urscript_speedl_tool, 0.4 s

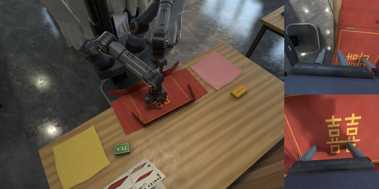R 12 912 532, 0 100 0, 89 0 46, 106. L 41 843 746, 0 100 -1, 46 -1 -89, 38. Base. Camera 1706, -7 83 55, 100 8 0

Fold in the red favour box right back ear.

speedl(in_tool([0.000, 0.000, 0.000, 0.00, 0.00, 0.00]), a=5) # right
rq_move(9) # right
speedl(in_tool([0.142, -0.061, 0.001, 0.01, -0.01, 0.00]), a=5) # left
rq_move(190) # left
set_base([0.000, 0.000, 0.000])
